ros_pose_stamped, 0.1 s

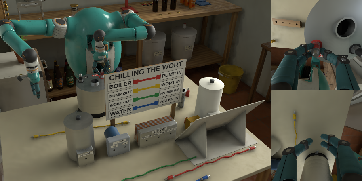R 391 -453 973, 0 0 -100, -100 -9 0, 21, tips 0 -20 146, 12 19 147, -12 18 146. L 342 -64 1004, 0 0 -100, 5 -100 0, 12, tips 0 15 145, 12 -16 147, -12 -13 147. Base. Camera 1815 -510 1877, -76 35 -55, 40 91 2
right_pose: {position: {x: 0.3906, y: -0.4534, z: 0.9733}, orientation: {x: -0.739, y: 0.674, z: 0.001, w: 0.001}}
right_gripper: {position: 0.0211}
right_thumb: {thumb_x: 0.0000, thumb_y: -0.0199, thumb_z: 0.1455}
right_index: {index_x: 0.0115, index_y: 0.0185, index_z: 0.1470}
right_middle: {middle_x: -0.0115, middle_y: 0.0181, middle_z: 0.1462}
left_pose: {position: {x: 0.3418, y: -0.0643, z: 1.0042}, orientation: {x: -1.000, y: -0.027, z: 0.002, w: 0.002}}
left_gripper: {position: 0.0124}
left_thumb: {thumb_x: 0.0000, thumb_y: 0.0150, thumb_z: 0.1445}
left_index: {index_x: 0.0115, index_y: -0.0156, index_z: 0.1467}
left_middle: {middle_x: -0.0115, middle_y: -0.0134, middle_z: 0.1466}
base: {forward: 0.0000, left: 0.0000, turn_left: 0.000}

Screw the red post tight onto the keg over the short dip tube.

right_pose: {position: {x: 0.3913, y: -0.4538, z: 0.9727}, orientation: {x: -0.739, y: 0.674, z: 0.001, w: 0.001}}
right_gripper: {position: 0.0212}
right_thumb: {thumb_x: 0.0000, thumb_y: -0.0201, thumb_z: 0.1455}
right_index: {index_x: 0.0115, index_y: 0.0186, index_z: 0.1469}
right_middle: {middle_x: -0.0115, middle_y: 0.0182, middle_z: 0.1462}
left_pose: {position: {x: 0.3439, y: -0.0651, z: 1.0042}, orientation: {x: -0.979, y: 0.204, z: 0.000, w: -0.001}}
left_gripper: {position: 0.0006}
left_thumb: {thumb_x: 0.0000, thumb_y: 0.0012, thumb_z: 0.1386}
left_index: {index_x: 0.0115, index_y: -0.0021, index_z: 0.1416}
left_middle: {middle_x: -0.0115, middle_y: -0.0010, middle_z: 0.1415}
